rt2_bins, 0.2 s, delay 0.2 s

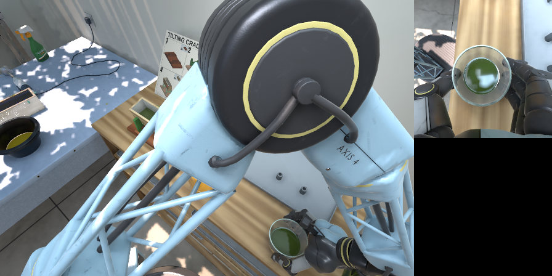R 123 -512 48, 46 33 -83, 60 -80 1, 88, tips 0 -59 176, 30 48 178, 0 52 178, -30 44 179. Base. Camera -10 -266 756, 62 -13 -78, -25 -97 -4

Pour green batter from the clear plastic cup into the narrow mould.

0 128 128 128 128 128 128 57 128 127 128 128 130 128 128 129 128 128 131 128 128 128 128
